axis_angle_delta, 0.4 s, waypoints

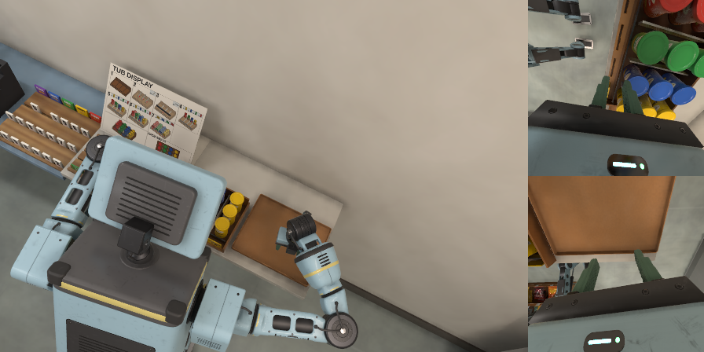R 356 -402 995, 0 -1 -100, 4 -100 1, 63. L 353 -50 995, 0 0 -100, 99 -16 0, 24. Base. Camera -171 -263 2335, 50 2 -86, 28 -95 14

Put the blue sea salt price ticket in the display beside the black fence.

right position: 0.0 0.0 0.0
left position: 3.2 16.5 -0.4; rotation: 0.84 0.53 -0.08 0.4
base: 0.0 0.0 0.0
